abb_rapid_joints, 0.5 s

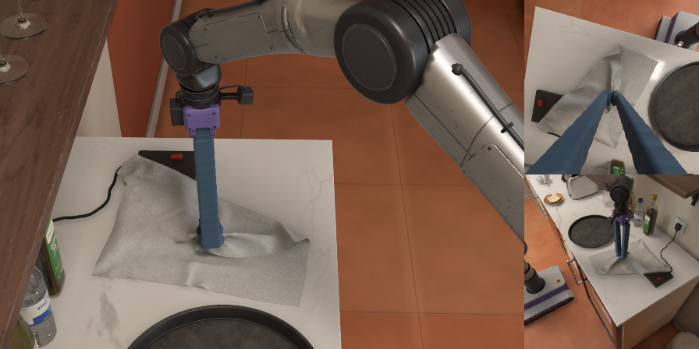R joints 46 57 64 0 59 126, 654 -638 962, 0 0 -100, -14 99 0, 1. Torso joints 266. Camera 508 482 2085, 3 -75 -66, -100 -3 -1
MoveAbsJ [45.7,56.8,64.4,-0.1,58.8,126.4], vmax, fine, tool0;
g_MoveTo 1.4;
Set_torso [266.0];

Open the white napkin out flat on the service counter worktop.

MoveAbsJ [45.8,56.9,63.8,0.1,59.3,126.1], vmax, fine, tool0;
g_MoveTo 0.2;
